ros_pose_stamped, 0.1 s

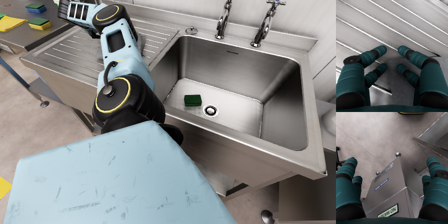R 418 -242 1033, 0 0 -100, 0 100 0, 112, tips 19 -66 131, 19 66 131, -19 66 131, -19 -66 131. L 40 914 925, 42 61 -67, 90 -35 24, 17, tips 19 17 131, 19 -16 131, -19 -16 131, -19 17 131. Camera 77 71 1298, 20 56 -80, 94 -34 0
right_pose: {position: {x: 0.4180, y: -0.2420, z: 1.0332}, orientation: {x: 0.000, y: -1.000, z: 0.001, w: 0.001}}
right_gripper: {position: 0.1117}
right_thumb: {thumb_x: 0.0186, thumb_y: -0.0659, thumb_z: 0.1311}
right_index: {index_x: 0.0186, index_y: 0.0658, index_z: 0.1312}
right_middle: {middle_x: -0.0186, middle_y: 0.0658, middle_z: 0.1312}
right_ring: {ring_x: -0.0186, ring_y: -0.0658, ring_z: 0.1312}
left_pose: {position: {x: 0.0399, y: 0.9139, z: 0.9255}, orientation: {x: -0.726, y: -0.556, z: -0.384, w: 0.126}}
left_gripper: {position: 0.0174}
left_thumb: {thumb_x: 0.0186, thumb_y: 0.0172, thumb_z: 0.1311}
left_index: {index_x: 0.0186, index_y: -0.0165, index_z: 0.1312}
left_middle: {middle_x: -0.0186, middle_y: -0.0164, middle_z: 0.1309}
left_ring: {ring_x: -0.0186, ring_y: 0.0168, ring_z: 0.1311}

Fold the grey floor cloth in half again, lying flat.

right_pose: {position: {x: 0.4179, y: -0.2416, z: 1.0333}, orientation: {x: 0.000, y: -1.000, z: 0.000, w: 0.001}}
right_thumb: {thumb_x: 0.0186, thumb_y: -0.0658, thumb_z: 0.1312}
right_index: {index_x: 0.0186, index_y: 0.0657, index_z: 0.1312}
right_middle: {middle_x: -0.0186, middle_y: 0.0657, middle_z: 0.1312}
right_ring: {ring_x: -0.0186, ring_y: -0.0657, ring_z: 0.1312}
left_pose: {position: {x: 0.0402, y: 0.9137, z: 0.9237}, orientation: {x: -0.727, y: -0.556, z: -0.383, w: 0.126}}
left_gripper: {position: 0.0158}
left_thumb: {thumb_x: 0.0186, thumb_y: 0.0152, thumb_z: 0.1311}
left_index: {index_x: 0.0186, index_y: -0.0146, index_z: 0.1313}
left_middle: {middle_x: -0.0186, middle_y: -0.0151, middle_z: 0.1310}
left_ring: {ring_x: -0.0186, ring_y: 0.0149, ring_z: 0.1311}
